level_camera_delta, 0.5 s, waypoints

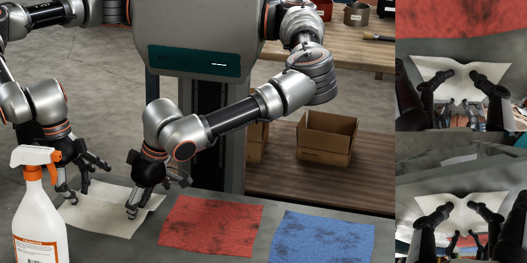R -261 806 1283, 25 96 -11, 38 1 93, 25, tips 0 -23 145, 23 103 129, 0 19 146, -23 103 129. L -120 806 1226, -26 96 10, -37 -1 -93, 28, tips 0 25 145, 23 -103 129, 0 -21 146, -23 -103 129. Camera 1604, 1 45 89, 100 -1 0

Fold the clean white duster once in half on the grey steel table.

R500503500501500500486t500508500i500501500m500493500r500501500 L501503500501500500488t500493500i500500500m500505501r500500500
